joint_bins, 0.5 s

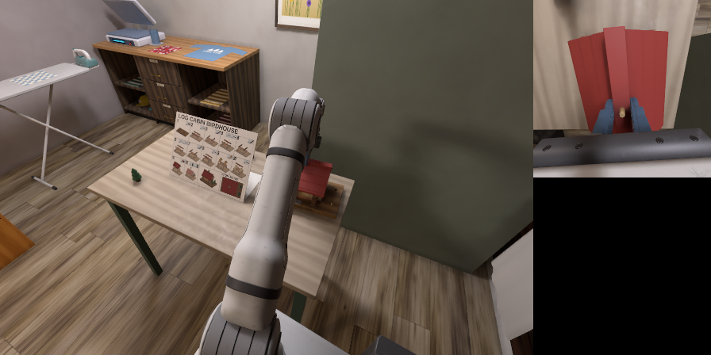R joints 76 52 64 0 64 -85, 226 -668 186, 0 0 -100, 15 -99 0, 23. Torso joints 615. Base. Head -59 42. Camera -34 78 793, 38 -64 -67, -86 -51 0

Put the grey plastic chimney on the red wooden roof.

128 126 128 128 129 128 87 128 128 128 128 128 128
